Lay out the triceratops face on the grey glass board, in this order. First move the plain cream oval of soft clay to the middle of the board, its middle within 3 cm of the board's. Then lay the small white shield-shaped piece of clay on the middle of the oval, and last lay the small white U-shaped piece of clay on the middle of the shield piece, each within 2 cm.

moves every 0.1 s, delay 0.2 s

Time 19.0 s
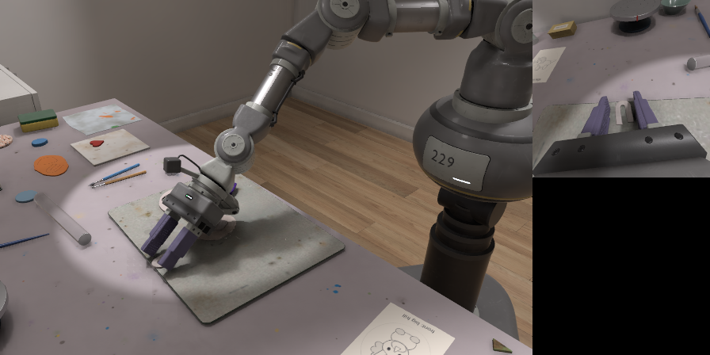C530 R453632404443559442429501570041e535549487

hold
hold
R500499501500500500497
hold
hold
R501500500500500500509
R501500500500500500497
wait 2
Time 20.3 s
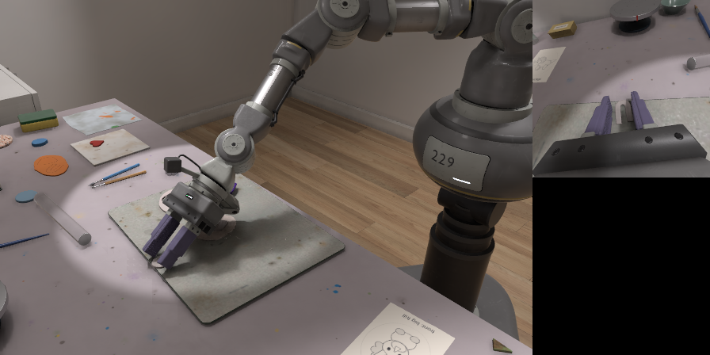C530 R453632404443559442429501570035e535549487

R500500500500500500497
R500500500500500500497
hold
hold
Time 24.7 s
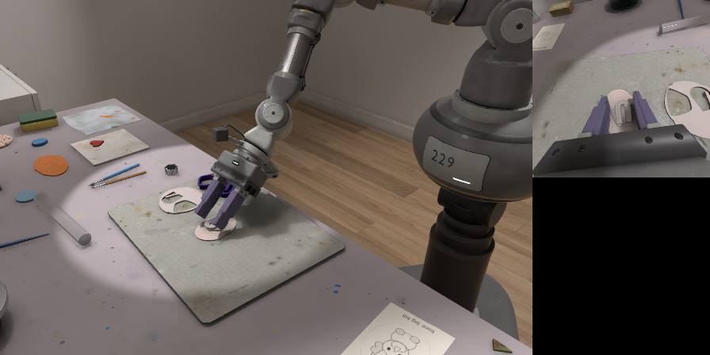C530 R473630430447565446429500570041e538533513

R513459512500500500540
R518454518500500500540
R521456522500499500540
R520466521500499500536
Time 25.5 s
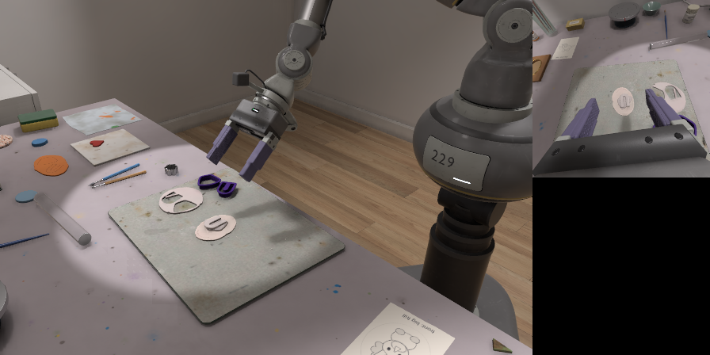C530 R483606440447565446429500570094e549509523

hold
hold
hold
hold
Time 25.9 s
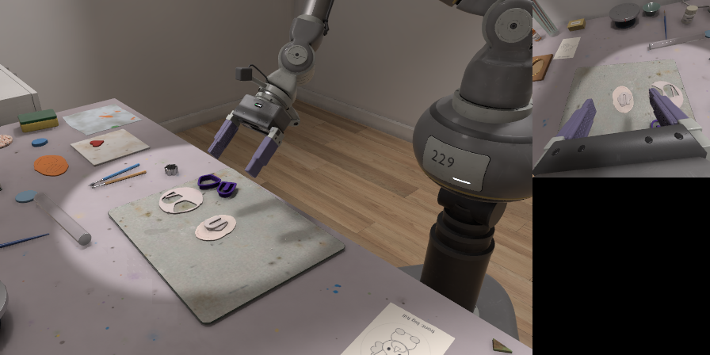C530 R484606441447565446428500570094e549509524

hold
hold
hold
hold
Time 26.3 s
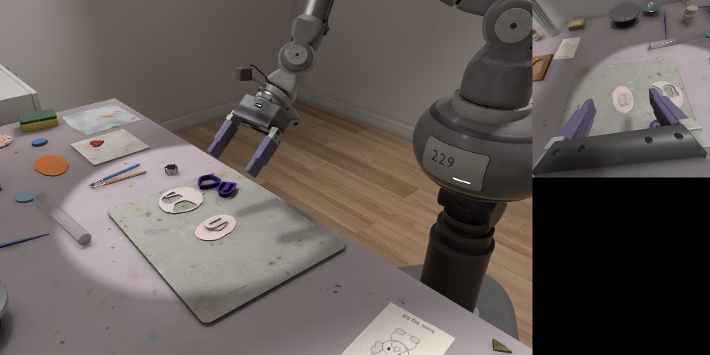C530 R484606441447565446428500570094e549509524

hold
hold
hold
hold
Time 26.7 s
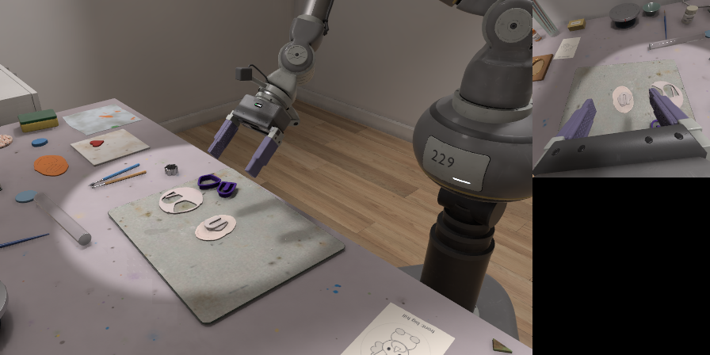C530 R484606441447565446428500570094e549509524

done
